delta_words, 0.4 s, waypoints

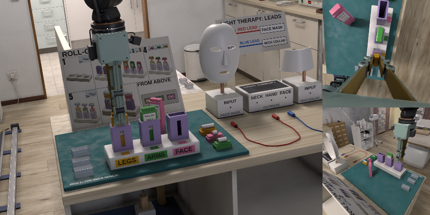R -159 450 1244, 0 100 0, 26 0 -96, 21. Camera 609, -3 33 94, 100 8 0

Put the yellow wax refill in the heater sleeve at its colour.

R right 0 tipaway 0 open 17
